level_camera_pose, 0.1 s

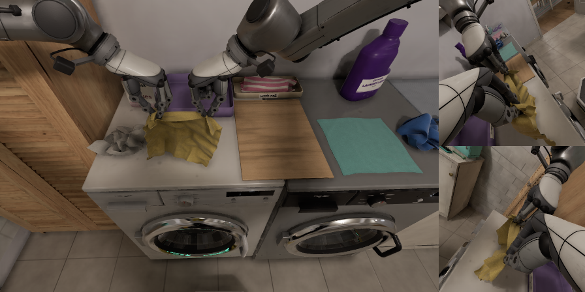R -29 335 403, -5 100 0, -100 -5 7, 0, tips 17 43 134, 18 58 135, 7 48 68, -11 46 60. L -158 336 403, 0 100 -1, -99 0 -12, 0, tips 18 -47 132, 25 -60 136, 6 -59 135, -11 -55 132. Base. Head 0 49. Camera 547, 0 76 66, 100 0 0
R493584351495600500400495507000t500500500i500500500m500500500r500500500 L461584351500600499401500488000t500500500i500500500m500500500r500500500 B500500500 E500500

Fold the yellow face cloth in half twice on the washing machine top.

R493589357495600501400495507000t501515494i503485494m500499500 L460589357500600500401500488000t501486494i498511496m500504498
